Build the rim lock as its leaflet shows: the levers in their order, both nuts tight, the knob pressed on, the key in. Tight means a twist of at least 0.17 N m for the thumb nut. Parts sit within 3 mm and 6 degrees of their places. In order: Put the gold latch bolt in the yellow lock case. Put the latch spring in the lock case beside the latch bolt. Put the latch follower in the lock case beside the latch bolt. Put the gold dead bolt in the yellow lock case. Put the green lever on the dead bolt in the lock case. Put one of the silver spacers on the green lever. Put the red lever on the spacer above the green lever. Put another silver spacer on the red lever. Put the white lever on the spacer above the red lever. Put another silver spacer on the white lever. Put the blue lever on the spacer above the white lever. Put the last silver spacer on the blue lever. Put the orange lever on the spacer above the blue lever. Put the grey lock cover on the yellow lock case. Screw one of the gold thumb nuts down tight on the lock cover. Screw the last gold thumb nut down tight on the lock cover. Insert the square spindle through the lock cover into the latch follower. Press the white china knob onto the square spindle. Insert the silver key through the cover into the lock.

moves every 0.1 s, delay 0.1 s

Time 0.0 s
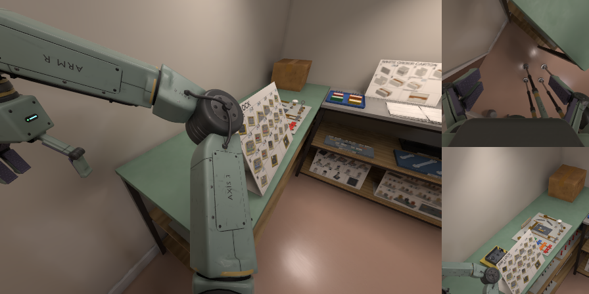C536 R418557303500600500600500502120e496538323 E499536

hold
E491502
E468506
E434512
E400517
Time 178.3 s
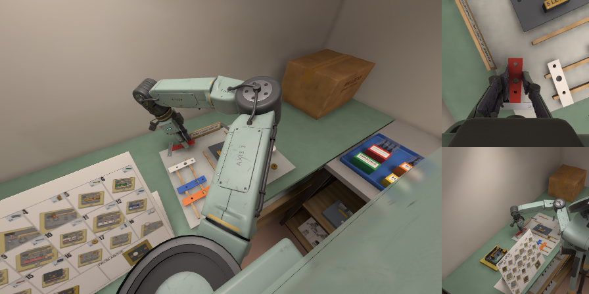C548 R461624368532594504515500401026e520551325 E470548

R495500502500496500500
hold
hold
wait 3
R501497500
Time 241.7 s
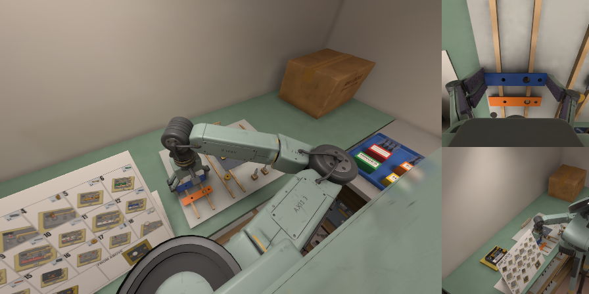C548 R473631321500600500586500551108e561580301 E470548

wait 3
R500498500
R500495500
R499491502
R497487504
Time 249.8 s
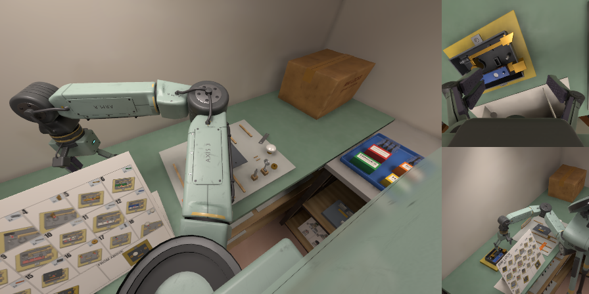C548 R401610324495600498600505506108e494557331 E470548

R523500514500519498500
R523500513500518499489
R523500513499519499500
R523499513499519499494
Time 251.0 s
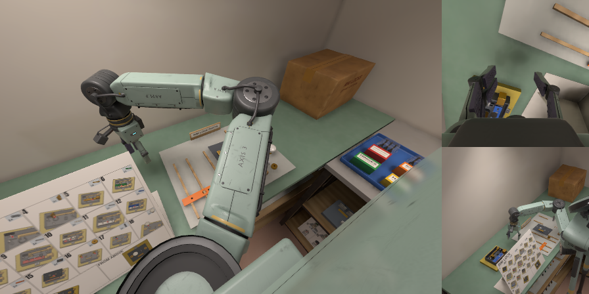C548 R430610341498600499572501431072e520552325 E470548

R523499513500519499500
R523499512500518499494
R522499513500518499500
R523500513500519499494
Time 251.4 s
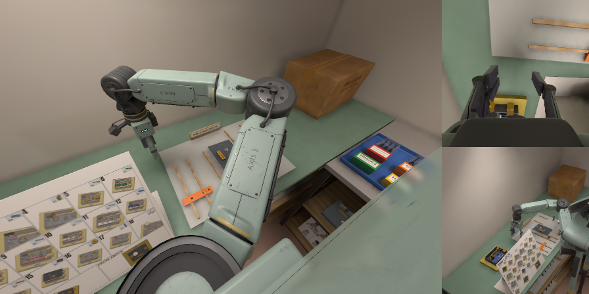C548 R439610346499600499552500414063e527550322 E470548

R523500513500519500500
R523500513501519500495
R523499513501519499500
R523499512500518499495
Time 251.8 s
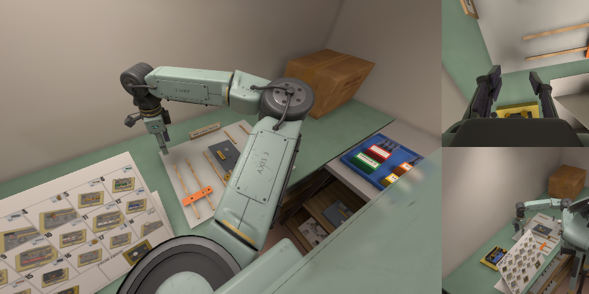C548 R449610351499600500526500403055e533549318 E470548

R523500512500518499500e513502493
R524500512500519499497e515509494
R526500511500519500500
R528501511500519500500
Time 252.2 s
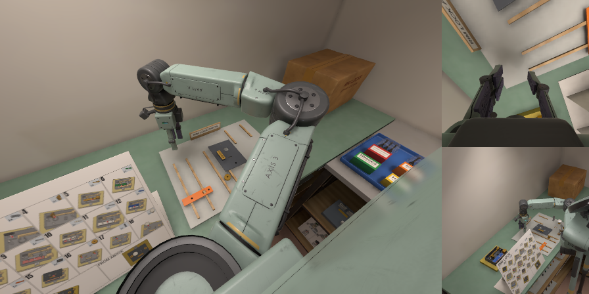C548 R459609356500600500499500400049e539550315 E470548

R529501511500519500500
R529501510500518499497
R529502510500518499500
R529502510500519500500
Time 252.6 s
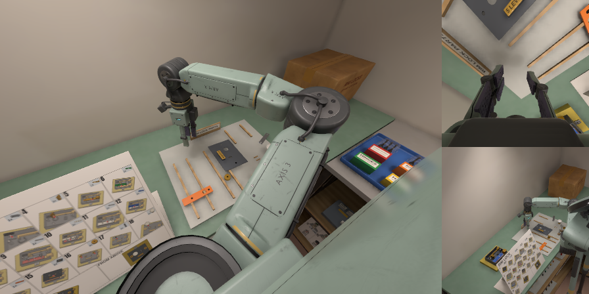C548 R471610360500600500473500404046e546550310 E470548

R529501510500519500500
R529501510500519500500
R529501510500519500500
R529502510500518500496
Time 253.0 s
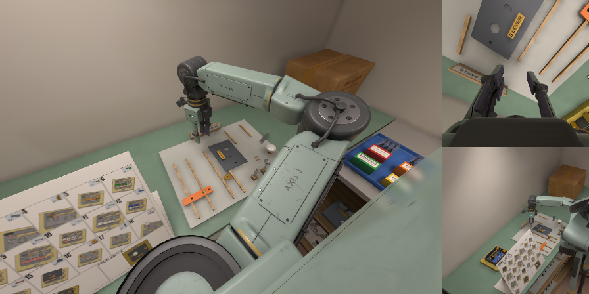C548 R483611365500600500447500415046e551549305 E470548

R529502510500518499500
R529502510500519499495
R530501510501519500500
R529501510501519500500
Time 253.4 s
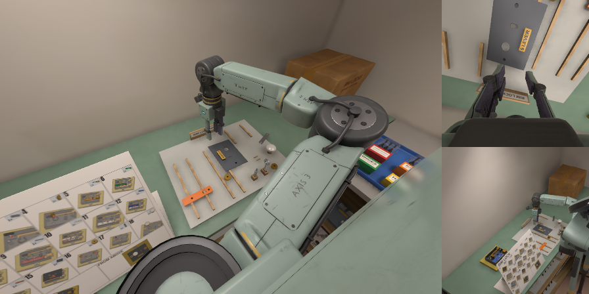C548 R495611369500600500427500432040e555549301 E470548

R530502510500519500500
R528502510500518500497
R529502510500519500507
R530501510500519499500
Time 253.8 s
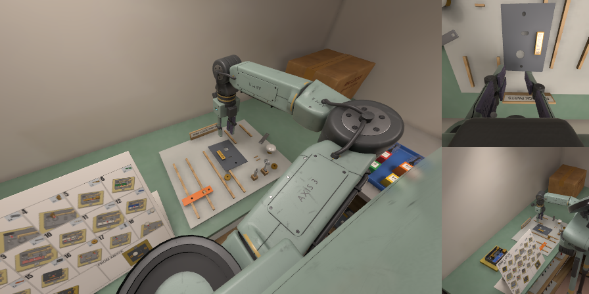C548 R507612373500600500411500455037e557549297 E470548

R529501510500518499500
R529502510500518500497
R530502509500519500500
R529502509501519500496
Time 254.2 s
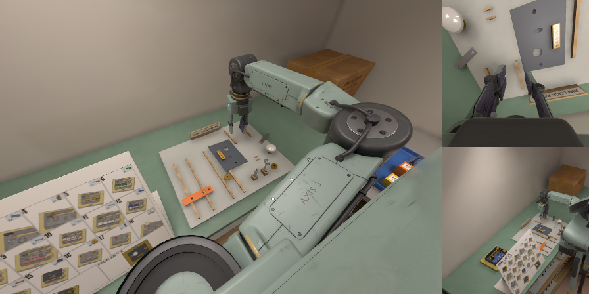C548 R520613377500600499402499480034e559549296 E470548

R529501509501519500500
R529502510500519500500
R529502510500519499500
R528502510500519499497
